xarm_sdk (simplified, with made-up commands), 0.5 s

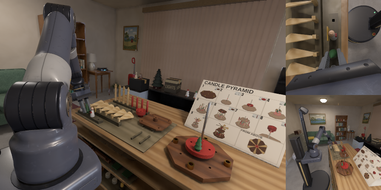R 384 350 924, 9 -33 -94, -97 -26 0, 26. Base. Camera -52 -377 1287, 77 57 -30, 61 -79 7
arm.set_servo_cartesian([383.9, 349.8, 923.8, -179.9, -19.9, -74.9])
arm.set_gripper_position(200)
base.move(0.0, 0.0, 0.0)

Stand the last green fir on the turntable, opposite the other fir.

arm.set_servo_cartesian([383.5, 336.3, 984.1, -179.6, -20.3, -75.9])
arm.set_gripper_position(177)
base.move(0.1, 0.2, 0.0)
